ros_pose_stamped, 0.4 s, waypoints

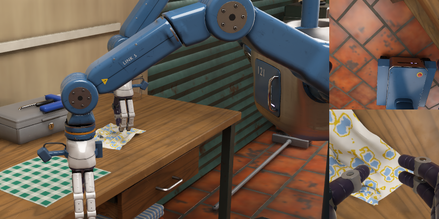R 503 -305 59, 1 0 -100, -20 98 0, 35, tips 0 -26 146, 12 25 147, -12 25 147. L 660 225 70, 0 0 -100, 0 -100 0, 126, tips 0 75 145, 12 -74 147, -12 -74 147. Camera 717 1200 567, -21 -93 -29, -98 22 1
right_pose: {position: {x: 0.5028, y: -0.3051, z: 0.0593}, orientation: {x: -0.102, y: 0.995, z: 0.002, w: 0.003}}
right_gripper: {position: 0.0345}
right_thumb: {thumb_x: 0.0000, thumb_y: -0.0264, thumb_z: 0.1457}
right_index: {index_x: 0.0115, index_y: 0.0250, index_z: 0.1468}
right_middle: {middle_x: -0.0115, middle_y: 0.0254, middle_z: 0.1467}
left_pose: {position: {x: 0.6598, y: 0.2249, z: 0.0701}, orientation: {x: -1.000, y: 0.000, z: 0.000, w: 0.000}}
left_gripper: {position: 0.1261}
left_thumb: {thumb_x: 0.0000, thumb_y: 0.0752, thumb_z: 0.1454}
left_index: {index_x: 0.0115, index_y: -0.0741, index_z: 0.1465}
left_middle: {middle_x: -0.0115, middle_y: -0.0741, middle_z: 0.1465}

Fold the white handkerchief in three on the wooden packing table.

right_pose: {position: {x: 0.4934, y: -0.3252, z: 0.0649}, orientation: {x: -0.242, y: 0.970, z: -0.002, w: 0.001}}
right_gripper: {position: 0.0357}
right_thumb: {thumb_x: 0.0000, thumb_y: -0.0263, thumb_z: 0.1456}
right_index: {index_x: 0.0115, index_y: 0.0250, index_z: 0.1464}
right_middle: {middle_x: -0.0115, middle_y: 0.0251, middle_z: 0.1466}
left_pose: {position: {x: 0.6602, y: 0.2253, z: 0.0701}, orientation: {x: -1.000, y: 0.000, z: -0.001, w: 0.000}}
